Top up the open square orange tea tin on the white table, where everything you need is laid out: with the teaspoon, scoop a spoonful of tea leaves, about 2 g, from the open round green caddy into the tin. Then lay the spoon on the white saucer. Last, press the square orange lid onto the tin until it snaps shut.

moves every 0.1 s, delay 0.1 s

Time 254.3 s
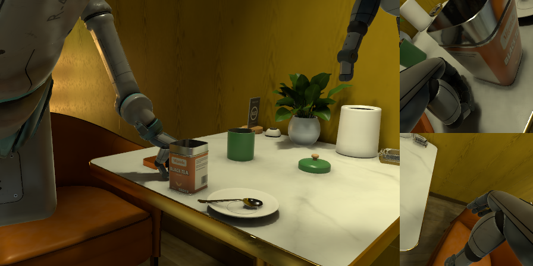C512 R559505358500600501595499531093t515490622i521603619m504605623r487605619l472602598e501475271 L485580462499600494404498471000t517460604i520447602m507464586r491468579l482468570e425455455

L500490500m500501498l501500499
L500486500
L500489500l501500500
hold
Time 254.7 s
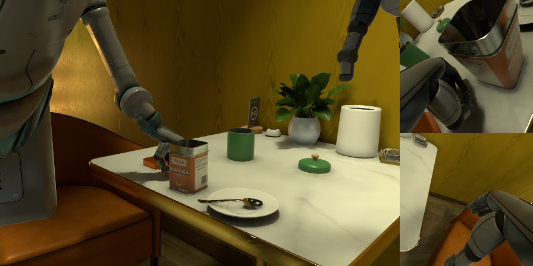C512 R559505357500600501595499531093t515490622i521603619m504605623r487605619l472602598e501475271 L485575462499600494404498471000t517461604i520448602m507465585r491469577l482468569e421452453

hold
hold
hold
L502495506500503500500
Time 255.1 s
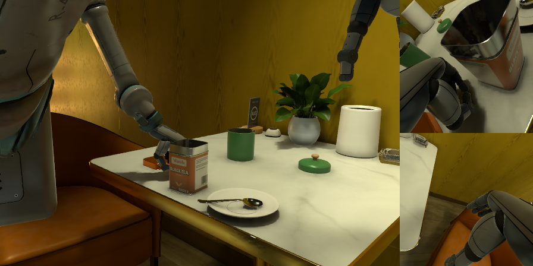C512 R559505358500600501595499531093t515490622i521603619m504605623r487605619l472602598e501475271 L485575462499600494404498471000t517461604i520448602m507465585r491469577l482468568e421452453

L505491513500506500500
L506488517499508500500
L506487519499510500500
L504487518499509500500
